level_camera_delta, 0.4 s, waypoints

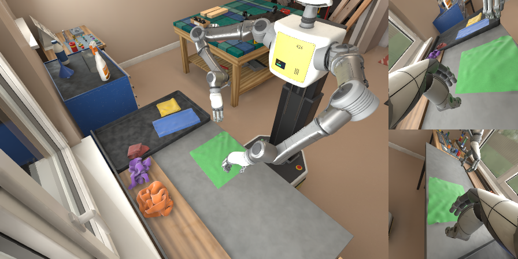R 85 931 1005, 0 100 0, 3 0 -100, 39, tips 14 23 134, 25 79 135, 6 79 135, -11 79 132. L 134 921 620, 0 100 0, 90 0 -43, 39, tips 14 -23 134, 25 -79 135, 6 -79 135, -11 -79 131. Base. Camera 1061, -5 72 70, 100 7 0

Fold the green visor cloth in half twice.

R570555404501452500499t500500500i500500500m500499500r500500500 L384554577499548500499t499500500i500500500r500500500 B500500500
